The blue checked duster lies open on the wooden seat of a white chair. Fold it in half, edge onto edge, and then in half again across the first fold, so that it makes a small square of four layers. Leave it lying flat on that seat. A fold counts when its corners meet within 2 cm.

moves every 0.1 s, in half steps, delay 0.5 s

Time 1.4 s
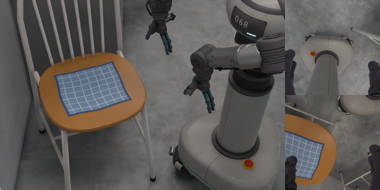C546 R516757555500600500572500431083t500450596i508549597m492549597e523662538 L545760494500600500428500569083t500550596i508451597m492451597e581687466

hold
R500504500 L500504500
R500514500e500514500 L500514500e500514500
R500528500e502528502 L500528500e500530500
R502540500e500542500 L500540500e500542500
R500550500e496554489 L500550500e498548502
R500548500e498552491 L500548500e498544502
R500544500e499546496 L500544500e500542500
R502542500e500542498 L502540500e500542500
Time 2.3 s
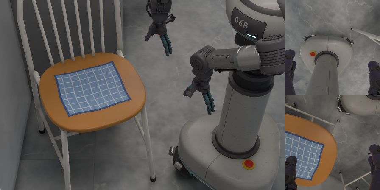C546 R515761555500600500572500431083t500450596i508549597m492549597e522665538 L545764494500600500428500569083t500550596i508451597m492451597e581690466

R500540500e500542500 L502540500e500542500
R500540500e500540502 L500540500e500540500
R500540500e500542500 L500540500e500542500
R502542500e500542500 L500540500e500542500
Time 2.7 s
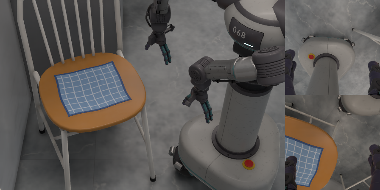C546 R516772555500600500572500431083t500450596i508549597m492549597e522676536 L545775494500600500428500569083t500550596i508451597m492451597e581700466

R502540500e500540502 L500540500e500542500
R500538500e502538502 L500540500e500540500
R500532500e503532507 L500534500e502536500
R500522500e505520513 L502522500e502528498
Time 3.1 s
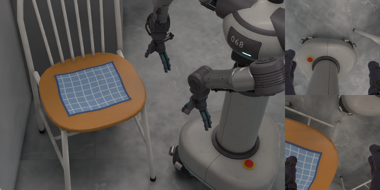C546 R515781555500600500572500431083t500450596i508549597m492549597e522685536 L545784494500600500428500569083t500550596i508451597m492451597e581709466

R500510500e504508511
L500502500
hold
hold
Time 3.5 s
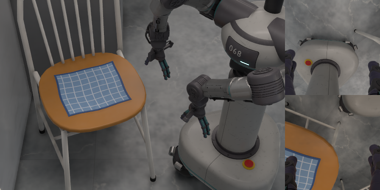C546 R516788555500600500572500431083t500450596i508549597m492549597e522693536 L545791494500600500428500569083t500550596i508451597m492451597e581717466

hold
R490502500500494500500t500502500i500498500m500498500 L494502507503490505500t500498500i500502500m500502500
R478504497500486500500t500505500i500495500m500495500 L489504514507480508500t500494500i500506500m500506500
R460508494500476500500t500509500i500491500m500491500 L483508523513464515500t500491500i500509500m500509500
R444512492500466500500t500510500i500490500m500490500 L475512529518448520500t500489500i500510500m500510500
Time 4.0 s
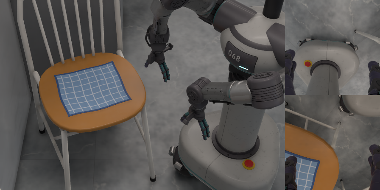C546 R516789555500600500572500431083t500450596i508549597m492549597e523694538 L545792494500600500428500569083t500550596i508451597m492451597e582719466

R434514492500460502500t500510500i500489500m500489500 L470514536524440522500t500493501i500503501m500503501
R432514492500458502500t500508500i500489500m500489500 L469516538530438521500t500482501i500514501m500514501
R432516492500458500500t500507500i500496500m500496500 L469518538535436518500t500503500i500501500m500501500
R432518492500458500500t500505500i500496500m500496500 L469518540537438516500t500502499i500502499m500502499
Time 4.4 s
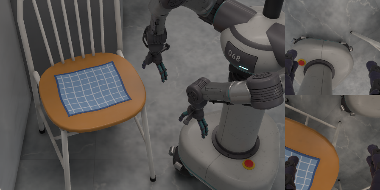C546 R511790554500600500579500438078t500455596i508544597m492544597e520694541 L542793497494600505419492557077t500545596i508456597m492456597e581720466

R432518492500458500500t500502501i500498500m500498500 L467518540540440515500t500504499i500498499m500498499
R432518492500458500500t500512500i500486499m500486499 L467520538543440511500t500484499i500513499m500513499
R433520490500458500500t500497500i500499500m500499500 L467522538545442510500t500500499i500500499m500500499
R433522490500458500500t500500499i500500499m500500499 L469522538547444508500t500502499
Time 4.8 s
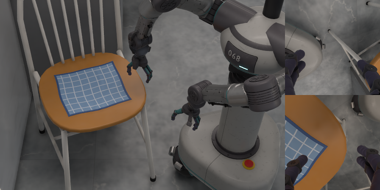C546 R497794552500600500593500465056t500465596i508532597m492532597e516700539 L536797505474595518405472512054t500532598i508467598m492467598e580724467

R432522492500458502500t500497499i500504500m500504500 L469524538552448507500i500493500m500493500
R434524492500460502500i500502500m500502500 L467526538552450505500i500496500m500496500
R441524491500464500500 L470528533549456502500
R448522493500468500500 L475524529545466501500
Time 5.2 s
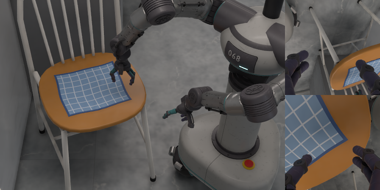C546 R480798550501600500600499499044t500471597i508526597m492526597e512710537 L527802515453582532416469457049t500530597i508470597m492470597e580737466

R464516496500478502500 L483518521533476501500
R478510497500488502500 L491512512520486500500
R490504498500494500500 L497506505510494502500
hold
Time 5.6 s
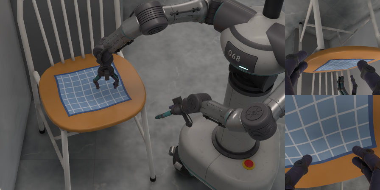C546 R467803548501600500596499527049t500470596i508529597m492529597e507721539 L521807523439568541437490423061t500536596i508464597m492464597e585757469

L500500500500500500500
hold
hold
R500506500 L500498500
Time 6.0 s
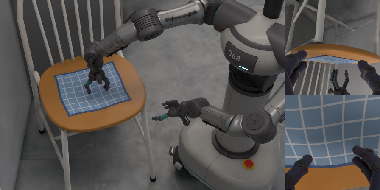C546 R463805548500600500593500535049t500470596i508529597m492529597e505727542 L519809525434561544444500417061t500537596i508464597m492464597e588765473

R498514500
R496524499
R496532499
R498532500
R498526500
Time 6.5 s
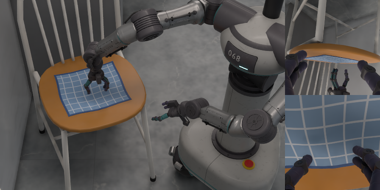C546 R463805548500600500593500536049t500470596i508529597m492529597e505728542 L519809525434561544445500417061t500537596i508464597m492464597e588765473

R498518500
R500512500
R504506501500498502500
R508500500500494502500
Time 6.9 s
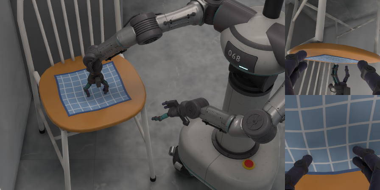C546 R462811548500600500593500536049t500470596i508529597m492529597e505734543 L519809525434561544444500417061t500537596i508464597m492464597e588765473

R517498498500488500500
R525500497500484500500
R531500497500480500500
R535500497500476500500e501468494
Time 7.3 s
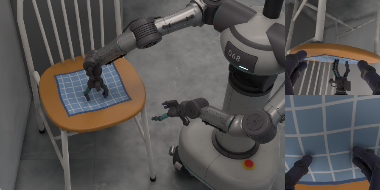C546 R462815548500600500593500536048t500470596i508529597m492529597e505736543 L519809525434561544444500417061t500537596i508464597m492464597e588765473

R537500498500476500500
R537500498500476500500
R538498496500476500500
R538498496500474500500
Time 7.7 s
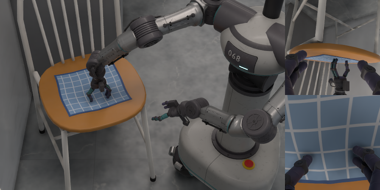C546 R466815547500600500590500544048t500470596i508529597m492529597e506732541 L519809525434561544444500417061t500537596i508464597m492464597e588765473

R535500497500474500500
R535500497500476500500
R538500496500476500500
R537500498500476500500
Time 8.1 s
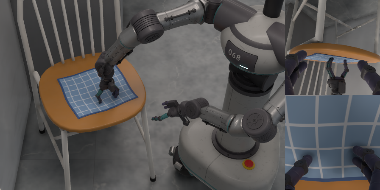C546 R474815547500600500580500560048t500470596i508529597m492529597e506726541 L519809525434562544445500417061t500537596i508464597m492464597e588764474

R533500499500478498500
R527500498500482498500
R521500498500488500500
R513498499500492500500
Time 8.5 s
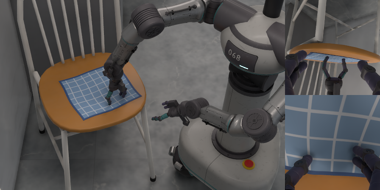C546 R483815546499600500566500575048t500470596i508529597m492529597e506721542 L519809525434561544444500417061t500537596i508464597m492464597e588764474

hold
hold
hold
R498492502500504500500
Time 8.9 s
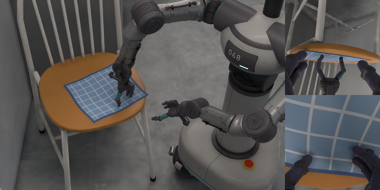C546 R489815545500600500556500583048t500470596i508529597m492529597e506719543 L519809525434561544444500417061t500537596i508464597m492464597e588764474

R494484501500508500500
R484482501500518500500
R475486501500528500500
R471494500500532502500
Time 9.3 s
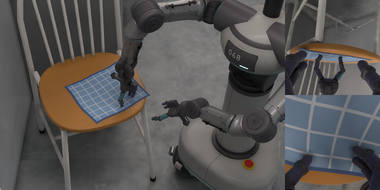C546 R489815545500600500554500584048t500470596i508529597m492529597e506719543 L519809525434561544444500417061t500537596i508464597m492464597e588764474

R472502498500532500500
R476512499500528500500
R482518500500522500500
R487516501500512500500
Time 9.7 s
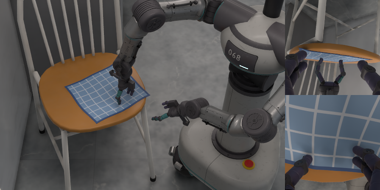C546 R486812545500600500564500577048t500470596i508529597m492529597e507717541 L519809525434561544444500417061t500537596i508464597m492464597e588764474

R494512501
R500506500500502500500
R502504500
hold
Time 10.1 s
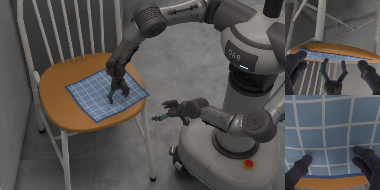C546 R481814545500600500579500561048t500470596i508529597m492529597e507722539 L519809525434561544444500417061t500537596i508464597m492464597e588764474

hold
R504504499500496502500
R507504497500492502500
R513504497500486500500
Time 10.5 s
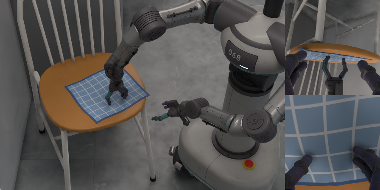C546 R480815545500600500580499560049t500469596i508529597m492529597e507724539 L519809525434561544444500417061t500537596i508464597m492464597e588764474

R519504496500480500500m500501500
R525504497498476500500i500501500
R525502497498474500500t500501500
R525502497500474500500m500502500
R523502499500476500500
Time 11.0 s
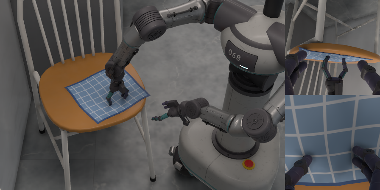C546 R482815545500600501575499566048t500469596i508529597m492529597e507723539 L519809525434561544444500417061t500537596i508464597m492464597e588764474

R518502502500482500500
R512502501500488500500
Rm500501501
R504502501i500501501
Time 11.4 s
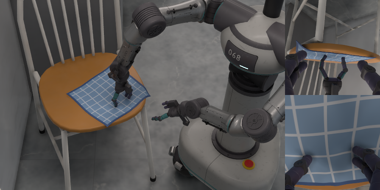C546 R486815544500600500564500577048t500470596i508529596m492529596e507721540 L519809525434561544444500417061t500537596i508464597m492464597e588764474

R502502500498498500500
hold
hold
R502504500
